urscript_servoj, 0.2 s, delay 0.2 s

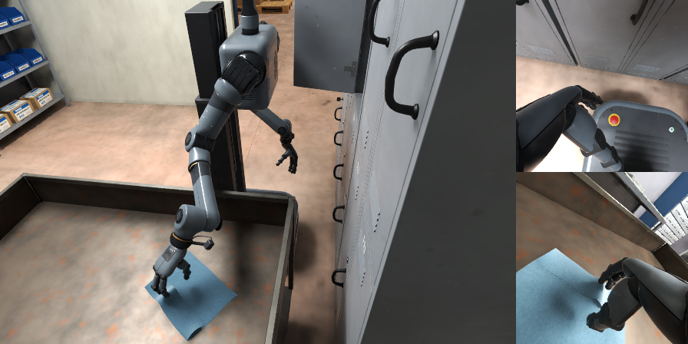R joints -38 7 55 94 -1 -65 71, -75 -704 644, -1 -2 -100, -57 -82 3, 58, tips 17 8 124, 27 83 125, 6 83 124, -13 40 67. L joints -42 16 -21 99 23 -44 45, 153 177 442, -32 -65 -69, -65 -38 65, 96, tips 17 13 122, 29 -106 123, 6 -107 125, -18 -107 121. Torso joints 561. Camera 328 -1198 1501, -18 77 -62, 98 19 -6
servoj([-0.6656, 0.1292, 0.9548, 1.6466, -0.0128, -1.1277, 1.2316]) # right
rq_move(100) # right
set_thumb([0.017, 0.008, 0.124]) # right
set_index([0.027, 0.083, 0.125]) # right
set_middle([0.006, 0.083, 0.124]) # right
set_ring([-0.013, 0.040, 0.067]) # right
servoj([-0.7377, 0.2785, -0.3672, 1.7198, 0.4063, -0.7671, 0.7771]) # left
rq_move(0) # left
set_thumb([0.017, 0.013, 0.122]) # left
set_index([0.029, -0.106, 0.123]) # left
set_middle([0.006, -0.107, 0.125]) # left
set_ring([-0.018, -0.107, 0.121]) # left
set_torso([0.561])

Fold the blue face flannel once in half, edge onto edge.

servoj([-0.6413, 0.1618, 0.9400, 1.6265, -0.0135, -1.1278, 1.2169]) # right
rq_move(174) # right
set_thumb([0.017, 0.025, 0.124]) # right
set_index([0.025, 0.070, 0.125]) # right
set_middle([0.006, 0.071, 0.124]) # right
servoj([-0.7373, 0.2787, -0.3671, 1.7190, 0.4072, -0.7664, 0.7767]) # left
